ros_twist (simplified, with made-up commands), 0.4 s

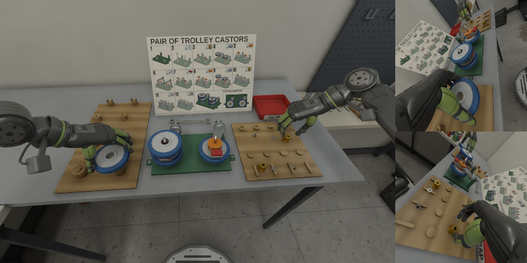R 494 -326 49, 0 3 -100, 11 99 3, 37, tips 15 21 125, 24 73 125, 6 73 125, -10 40 66, -21 39 59. L 363 243 85, 1 0 -100, -63 78 -1, 96, tips 16 12 123, 21 -99 126, 4 -99 125, -13 -95 121, -28 -94 107. Base. Head 0 48. Camera 100 1 489, 67 0 -74, 0 -100 0

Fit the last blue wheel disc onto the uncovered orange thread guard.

right_twist: {linear: {x: 0.001, y: 0.000, z: 0.000}, angular: {x: 0.00, y: 0.00, z: 0.00}}
right_gripper: {position: 0.037}
right_thumb: {thumb_x: 0.000, thumb_y: 0.000, thumb_z: 0.000}
right_index: {index_x: 0.000, index_y: 0.000, index_z: 0.000}
right_middle: {middle_x: 0.000, middle_y: 0.000, middle_z: 0.000}
right_ring: {ring_x: 0.000, ring_y: 0.000, ring_z: 0.000}
right_little: {little_x: 0.000, little_y: 0.000, little_z: 0.000}
left_twist: {linear: {x: 0.037, y: -0.221, z: 0.138}, angular: {x: 0.00, y: 0.02, z: -0.06}}
left_gripper: {position: 0.081}
left_thumb: {thumb_x: 0.000, thumb_y: 0.000, thumb_z: 0.000}
left_index: {index_x: 0.000, index_y: 0.000, index_z: 0.000}
left_middle: {middle_x: 0.000, middle_y: 0.000, middle_z: 0.000}
left_ring: {ring_x: 0.000, ring_y: 0.000, ring_z: 0.000}
left_little: {little_x: 0.000, little_y: 0.000, little_z: 0.000}
cmd_vel: {linear: {x: 0.000, y: 0.000}, angular: {z: 0.000}}
head: {pan: 0.00, tilt: 0.00}
